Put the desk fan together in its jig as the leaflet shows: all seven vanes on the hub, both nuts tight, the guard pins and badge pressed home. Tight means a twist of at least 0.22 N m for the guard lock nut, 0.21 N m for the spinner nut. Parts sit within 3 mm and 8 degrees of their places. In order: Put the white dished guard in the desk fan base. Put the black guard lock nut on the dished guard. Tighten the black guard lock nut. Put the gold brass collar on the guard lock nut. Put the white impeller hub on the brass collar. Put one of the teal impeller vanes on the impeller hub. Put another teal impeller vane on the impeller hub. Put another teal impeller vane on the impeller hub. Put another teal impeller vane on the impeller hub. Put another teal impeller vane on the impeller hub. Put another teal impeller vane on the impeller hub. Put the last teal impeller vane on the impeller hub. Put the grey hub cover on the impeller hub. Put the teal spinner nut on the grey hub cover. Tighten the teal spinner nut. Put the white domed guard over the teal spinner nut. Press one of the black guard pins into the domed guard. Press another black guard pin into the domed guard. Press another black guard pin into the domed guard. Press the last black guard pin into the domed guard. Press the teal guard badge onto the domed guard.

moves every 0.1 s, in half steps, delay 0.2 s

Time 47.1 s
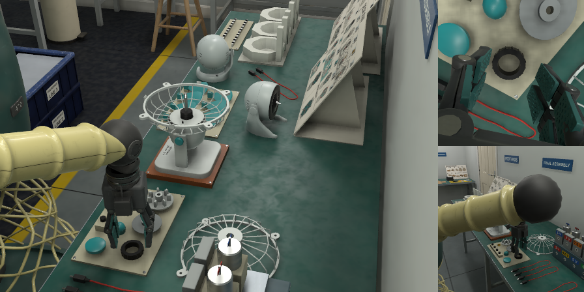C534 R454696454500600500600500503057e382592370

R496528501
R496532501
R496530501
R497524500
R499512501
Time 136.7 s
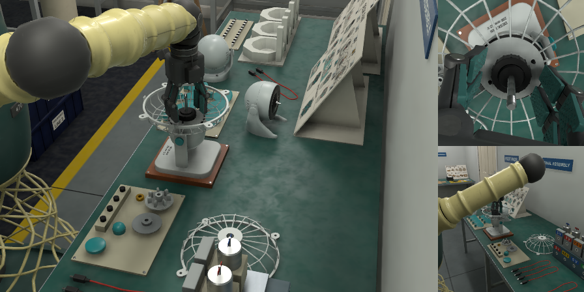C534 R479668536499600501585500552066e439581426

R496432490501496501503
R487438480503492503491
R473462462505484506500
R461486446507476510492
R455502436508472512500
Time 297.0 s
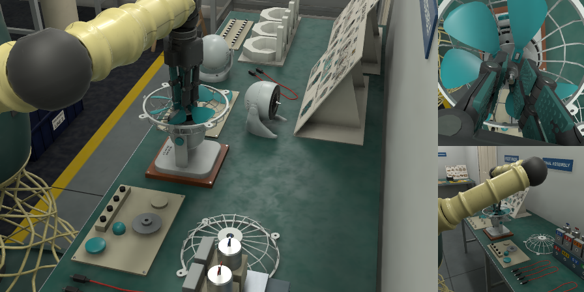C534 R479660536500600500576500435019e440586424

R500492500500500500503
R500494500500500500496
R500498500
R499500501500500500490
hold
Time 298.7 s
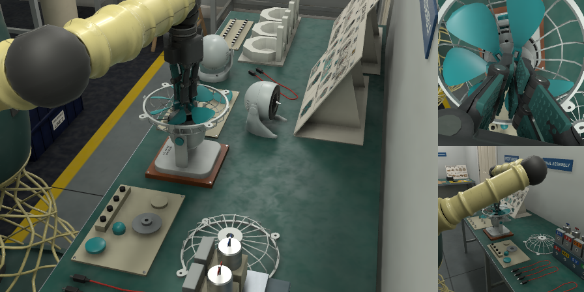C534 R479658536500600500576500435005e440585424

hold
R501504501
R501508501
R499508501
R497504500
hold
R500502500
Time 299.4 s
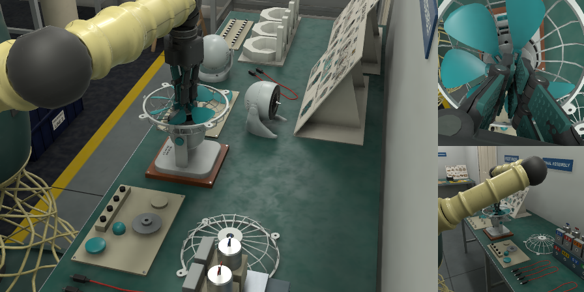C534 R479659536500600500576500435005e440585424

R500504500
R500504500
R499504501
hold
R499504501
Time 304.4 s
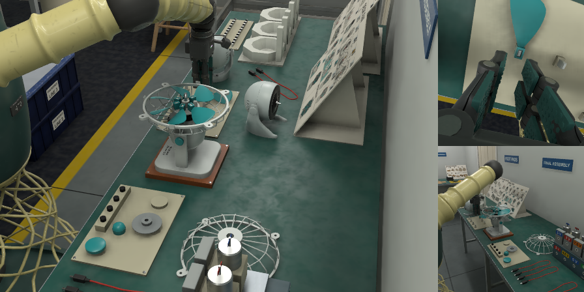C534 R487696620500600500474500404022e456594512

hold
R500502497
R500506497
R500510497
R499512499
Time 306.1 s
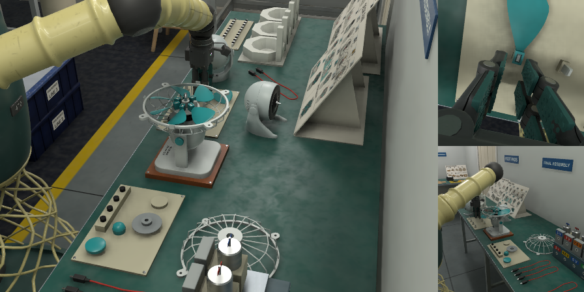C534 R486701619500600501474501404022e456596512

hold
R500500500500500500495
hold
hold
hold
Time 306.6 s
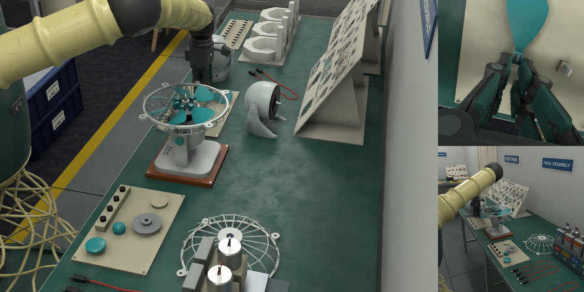C534 R486701619500600500474500404010e456596512

R501500501500500500495
R501500501500500500495
R501498501500500500495
hold
hold
hold
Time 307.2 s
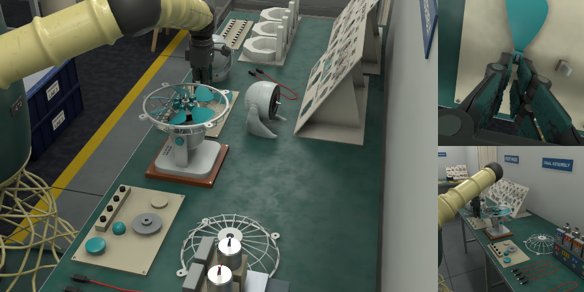C534 R486701619500600500473500404010e456596512

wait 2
R500498503
R500494503
R500490503
R501486501
R501486501
R501488501
R501488504
R500486503
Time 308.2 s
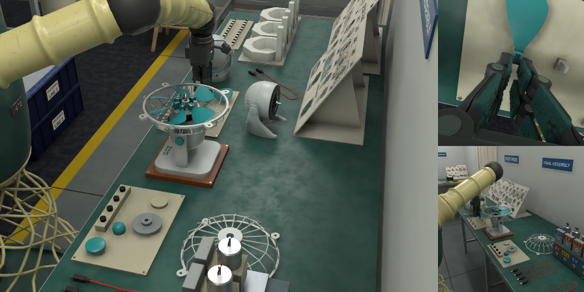C534 R486699619500600500473500404010e456595512

R501486501
R501488499
R501488499
hold
hold
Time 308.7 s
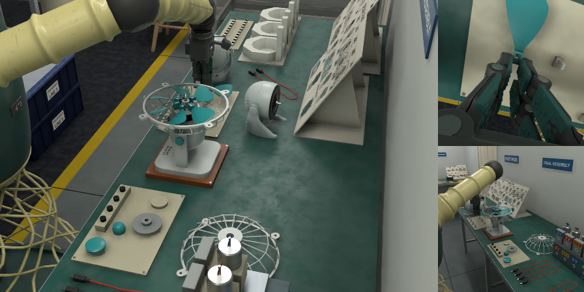C534 R487696619500600500474500404010e456593512

hold
R497490500
R497478500
R499462499
R499452496
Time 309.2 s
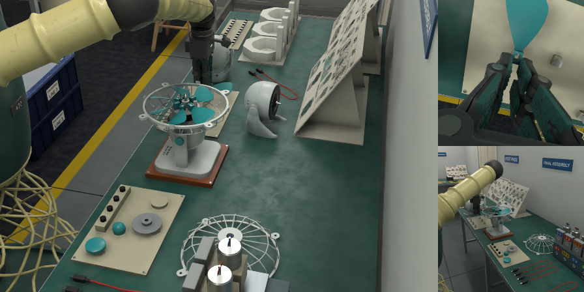C534 R486693619500600500473500404010e455593511

R498442489
R497432479
R494426467
R492424456
R494420454
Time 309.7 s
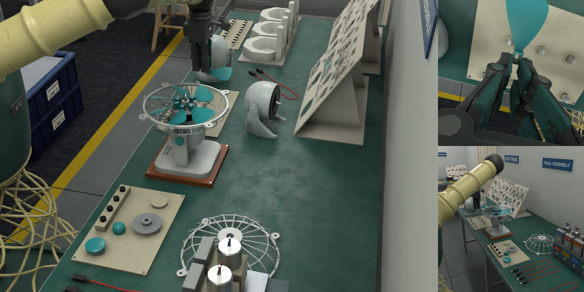C534 R486678616500600500473501404010e453585507

R495420456
R494432449499498501500
R496444436499496501500
R497462422499494501500
R496474412500494500500
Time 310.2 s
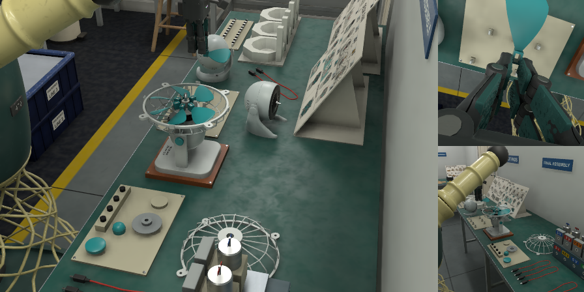C534 R484656600500600500475500403010e448571488

R493482409500494500500
R492484408499492501500
R492486405499492501500
R490486403499492501500
R489486405499492501500
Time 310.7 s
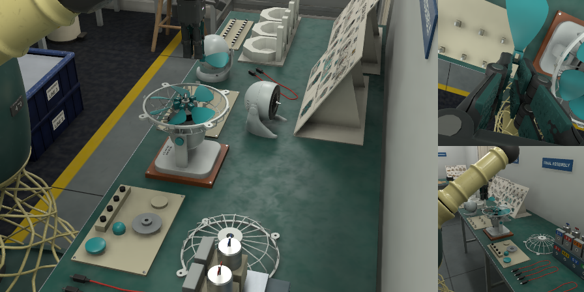C534 R482651575501600501482501402010e444566463

R490490409499492501500
R493496412499492501500
R494500413499490501500
R495504418499490501500
R496508428499492501500
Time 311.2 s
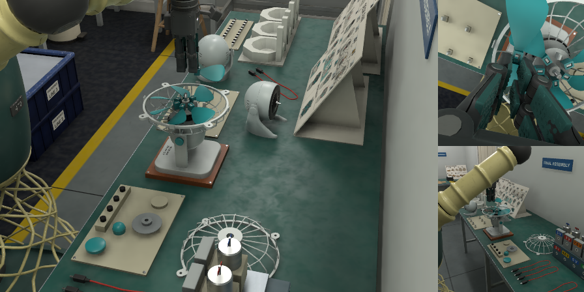C534 R479649550500600501490501401010e436566440

R497514446e487518450
R496518463500496500500
R498522480
R497522494
hold
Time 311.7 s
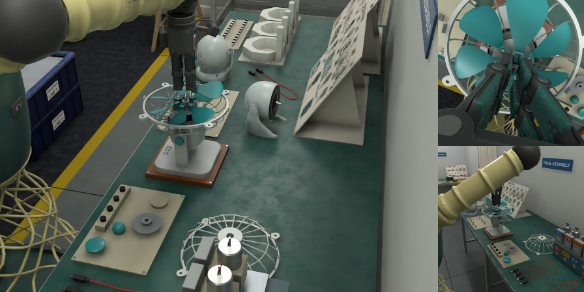C534 R478653536500600501495501400010e433570427

R501502501
R500500500
hold
hold
hold
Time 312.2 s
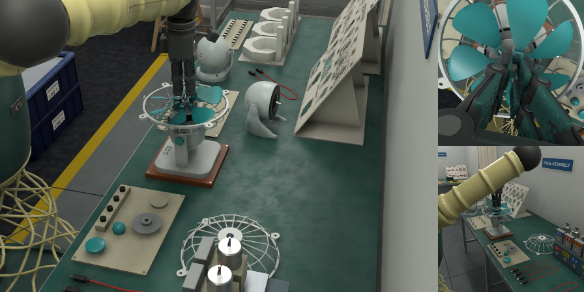C534 R478655536500600501495501400010e433571427

R501500501
R504502502
R503504503
R501506501
R500506503
R500506503
hold
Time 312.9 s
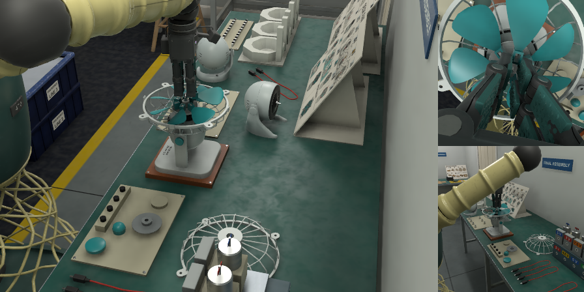C534 R479656536500600501495501400010e434571428

R501502501
hold
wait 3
R497500500
R497502500
hold
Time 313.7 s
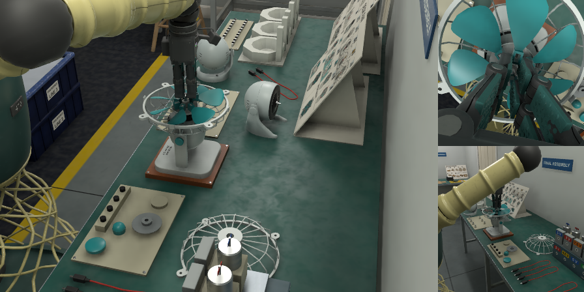C534 R479656537500600501495501400010e434571428

R500504500
R501504501
R501504501
R500504500
R499504499
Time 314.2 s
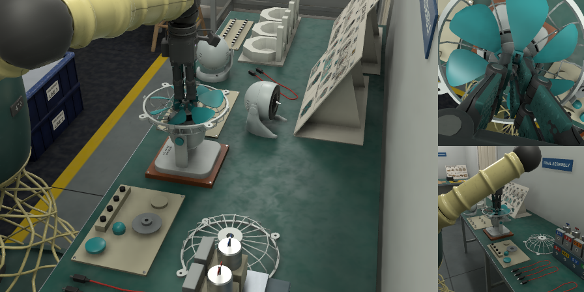C534 R479657537500600501495501400010e435572428

R499504499
R500506500
R499510501
R499510501
R500506500
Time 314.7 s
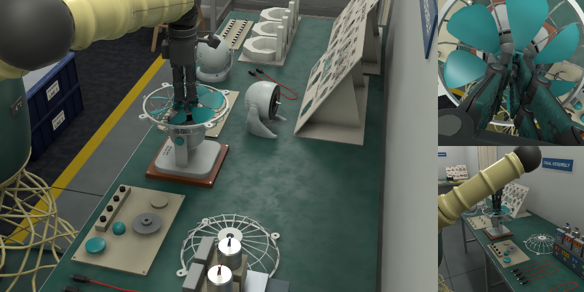C534 R479659536500600501495501400010e435572428

hold
hold
R500502500500500500514
R500502500500500500509
hold
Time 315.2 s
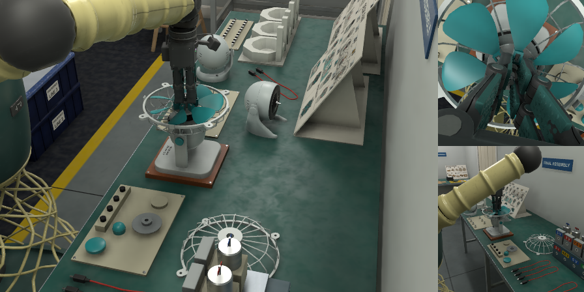C534 R479660536500600501495501400010e435573428

hold
hold
hold
R500498503
R501496501
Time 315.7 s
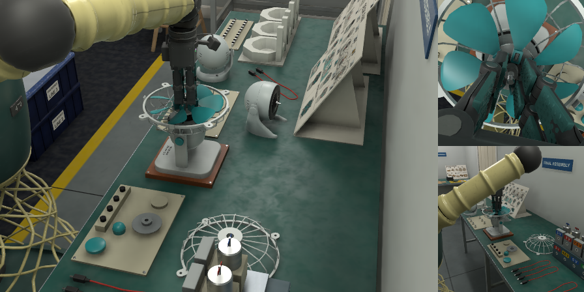C534 R479660536500600501495501400019e435573428

R500492500500500500503
R500492500
R500494500500500500497
hold
hold
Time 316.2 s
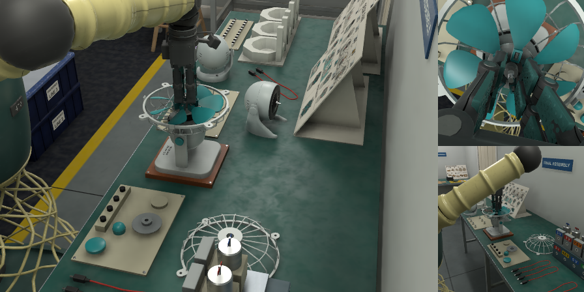C534 R479658536500600501495501400022e435572428

R499500501500500500491
hold
hold
hold
hold
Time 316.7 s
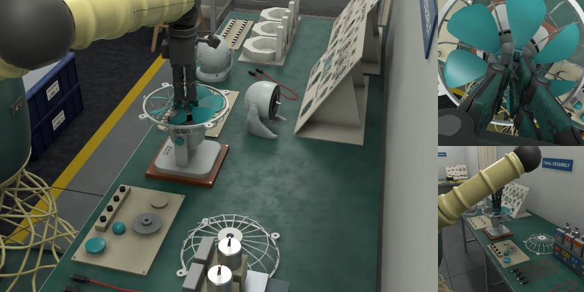C534 R479658536500600501495501400009e435572428

hold
hold
R500500500500500500503
R500500500500500500503
R500500500500500500503
R500498500500500500496
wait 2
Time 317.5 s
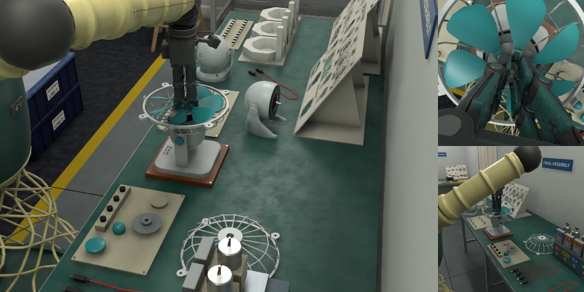C534 R479658536500600501495501400012e435572428

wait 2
R499502501
R499506501
R500508500
R500506500
R500504500
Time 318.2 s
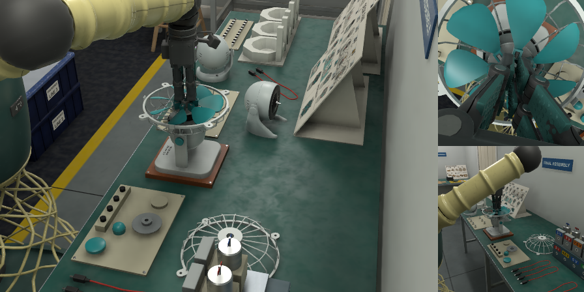C534 R479659536500600501495501400006e435572428

hold
hold
R499502501
hold
R500504500
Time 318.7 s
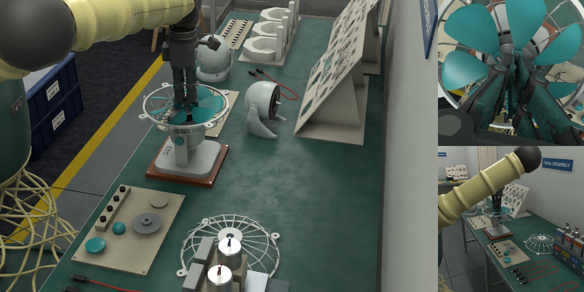C534 R479660536500600501495501400006e435572428

R500504500
hold
R500506500
R500508500
R500500500
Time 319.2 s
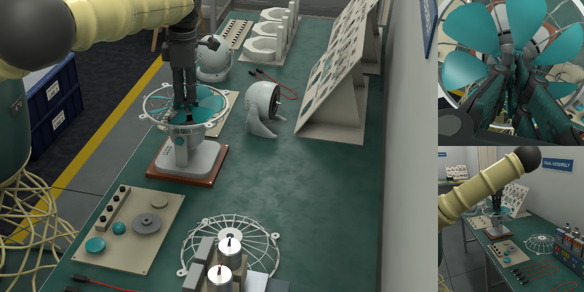C534 R479660536500600501495501400005e435573428

hold
hold
hold
hold
hold
hold
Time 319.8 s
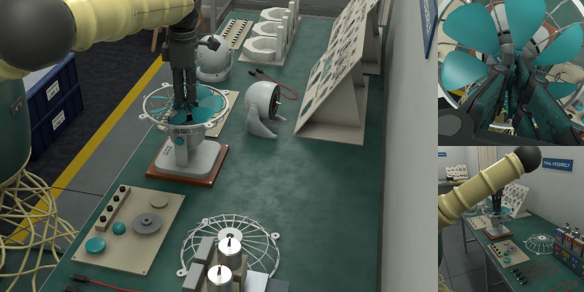C534 R479660536500600501495501400005e435573428

hold
R500488500500500500503
R500474500500500500507
R499460499
R496454493499498499506
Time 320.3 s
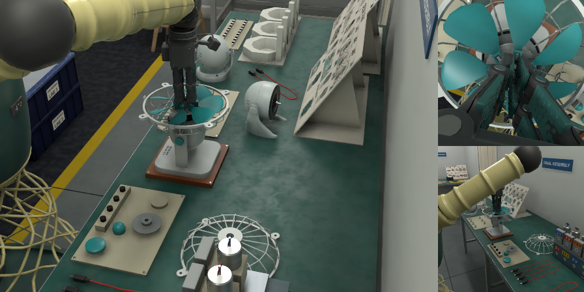C534 R479658536500600501495501400010e434571428

R490464471499492499500
R483480448500484500505
R478494428501480501500
R474506418499478501506
R470510414499476501500e457530420
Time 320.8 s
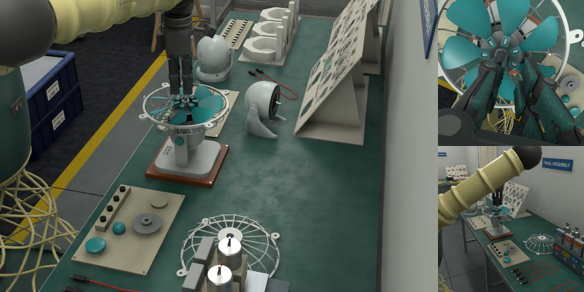C534 R477650530501600500501500400022e429569422

R469510412500476500506e451534417
R472508409500476500500e447532418
R476506408497474500506e445532425
R477508415497476500500
R475514422499476501500
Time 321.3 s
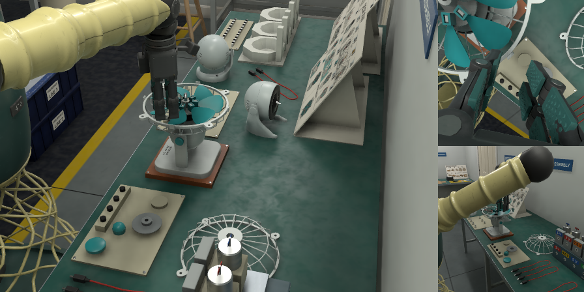C534 R468652503501600501526500403037e412579395

R476530432499478501500
R477552442499480501500
R483568448499480501500
R487574453499480501500
R485576460500480500500e482552468
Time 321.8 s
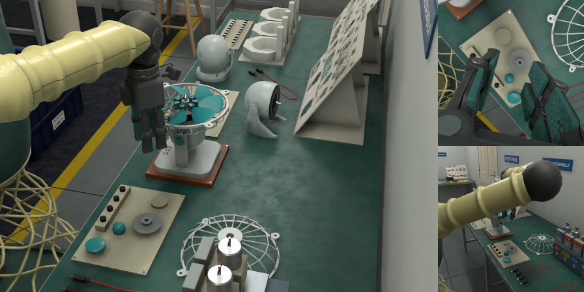C534 R462661484500600500546500411039e400590380

R486578467500482500500e486552472
R490580477500488500500e494544481
R495580486499494499500e505536490
R497572494e510530496
R499562499e514526501
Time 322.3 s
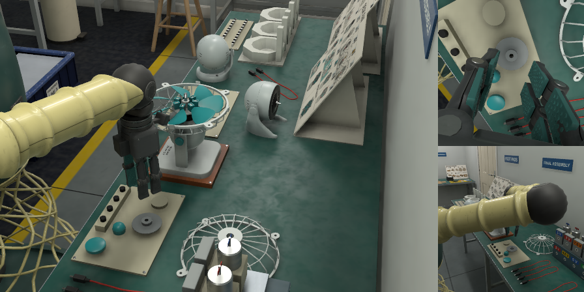C534 R459683475500600500559500419039e398602374

R499546501500500500500
R499532501
R499516501
hold
hold
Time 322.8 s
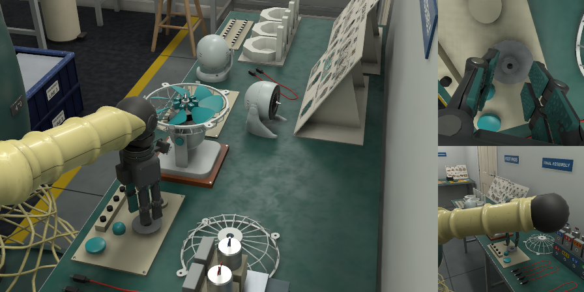C534 R458696474500600500559500420039e400607374

hold
hold
R501500501500500500503
R501504501500500500503
R501508501500500500495
R500510503
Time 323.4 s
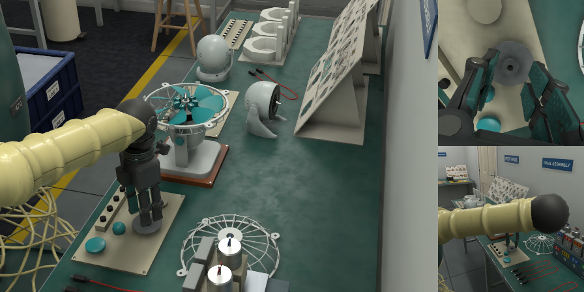C534 R459697474500600500559500420042e401607374

R500510503
R500510503
R500510503
R500510500
R500510500500500500503
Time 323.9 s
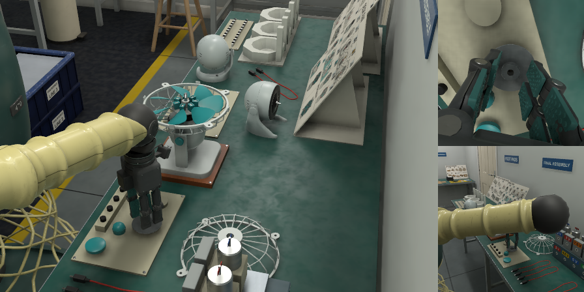C534 R459700475500600500559500420035e402608374

R500510500500500500503
R501510501
R500508503500500500496
hold
R499502501500500500495
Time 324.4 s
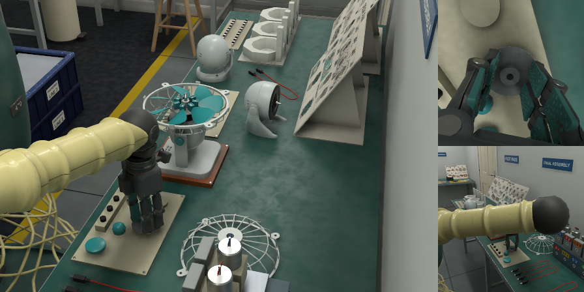C534 R459703475500600500559500419037e403609375

R500502500
hold
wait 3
R501500499500500500492
R501500499500500500490
R500500500500500500490
